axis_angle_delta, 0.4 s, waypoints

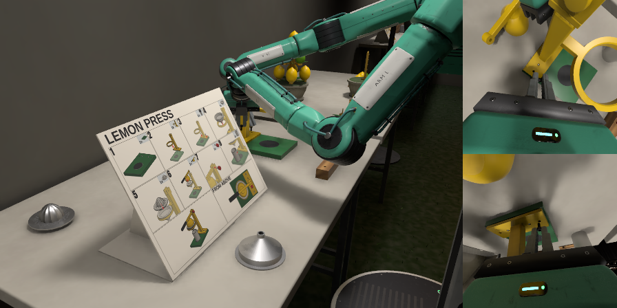R 649 -30 60, -49 15 -86, -28 -96 0, 9. L 634 92 102, 18 -46 -87, -92 -38 0, 9. Base. Camera 158 1221 500, 38 -84 -39, -91 -41 0

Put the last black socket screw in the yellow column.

right position: 0.0 0.0 0.0; gripper: 0.0
left position: 2.0 -1.3 -4.2; rotation: -0.40 -0.34 0.85 2.9; gripper: 0.0
base: 0.0 0.0 0.0
